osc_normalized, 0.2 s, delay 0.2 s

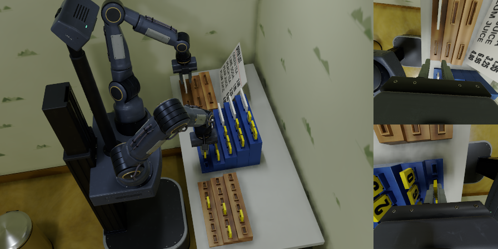R 370 -83 74, 0 0 -100, -100 0 0, 7. L 344 269 183, 0 0 -100, 100 0 0, 28. Base. Camera 267 -1039 1370, 3 66 -75, 99 -13 -8

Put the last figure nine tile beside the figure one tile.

[-0.002, -0.003, -0.016, -0.001, 0.002, 0.014, 1.00, 0.000, 0.000, 0.000, 0.000, 0.000, 0.000, 0.49, 0.000, 0.000, 0.000]
